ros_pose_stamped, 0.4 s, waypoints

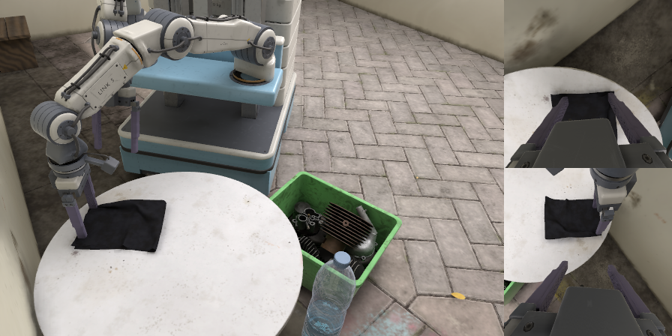R 668 -56 427, 37 3 -93, 8 -100 0, 78. L 820 -63 337, 0 0 -100, -96 -27 0, 78. Camera 1322 392 960, -77 -14 -62, -21 98 4
right_pose: {position: {x: 0.6678, y: -0.0557, z: 0.4269}, orientation: {x: -0.981, y: -0.042, z: -0.189, w: 0.007}}
right_gripper: {position: 0.0777}
left_pose: {position: {x: 0.8201, y: -0.0627, z: 0.3365}, orientation: {x: 0.798, y: -0.603, z: 0.001, w: 0.001}}
left_gripper: {position: 0.0776}

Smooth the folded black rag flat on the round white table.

right_pose: {position: {x: 0.6678, y: -0.0558, z: 0.4269}, orientation: {x: -0.981, y: -0.042, z: -0.189, w: 0.007}}
left_pose: {position: {x: 0.8212, y: -0.0625, z: 0.3415}, orientation: {x: 0.798, y: -0.603, z: 0.001, w: 0.000}}
